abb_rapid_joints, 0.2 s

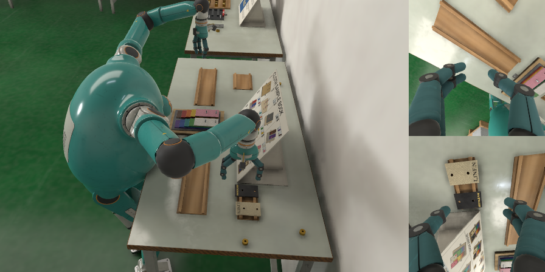R joints 75 118 -55 129 110 -78 -121, 332 -393 968, -1 1 -100, -90 43 1, 98, tips 0 -58 145, 12 57 147, -12 57 147. L joints 80 89 -35 102 -79 109 -46, 450 380 1042, 0 0 -100, 13 -99 0, 40, tips 0 29 145, 12 -28 146, -12 -28 146. Torso joints 430. Base. Camera -58 -1113 1813, 26 72 -64, 94 -33 1
T_ROB_R: MoveAbsJ [75.1,118.5,-54.6,129.3,110.3,-78.0,-120.6], vmax, fine, tool0;
T_ROB_R: g_MoveTo 98.0;
T_ROB_R: Set_thumb [0.0,-58.3,145.5];
T_ROB_R: Set_index [11.5,56.6,146.5];
T_ROB_R: Set_middle [-11.5,57.0,146.8];
T_ROB_L: MoveAbsJ [79.7,89.2,-35.2,102.2,-78.6,108.8,-45.9], vmax, fine, tool0;
T_ROB_L: g_MoveTo 39.9;
T_ROB_L: Set_thumb [0.0,29.2,145.5];
T_ROB_L: Set_index [11.5,-27.8,146.4];
T_ROB_L: Set_middle [-11.5,-27.8,146.5];
Set_torso [430.5];
Set_base [0.0,0.0,0.0];

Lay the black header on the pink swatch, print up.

T_ROB_R: MoveAbsJ [72.8,113.8,-55.8,127.8,105.5,-75.9,-120.1], vmax, fine, tool0;
T_ROB_R: g_MoveTo 98.5;
T_ROB_R: Set_thumb [0.0,-57.8,145.4];
T_ROB_R: Set_index [11.5,56.9,146.5];
T_ROB_R: Set_middle [-11.5,56.7,146.7];
T_ROB_L: g_MoveTo 39.6;
T_ROB_L: Set_thumb [0.0,28.7,146.0];
T_ROB_L: Set_index [11.5,-27.4,146.3];
T_ROB_L: Set_middle [-11.5,-28.0,146.4];
Set_base [-0.1,0.1,0.0];
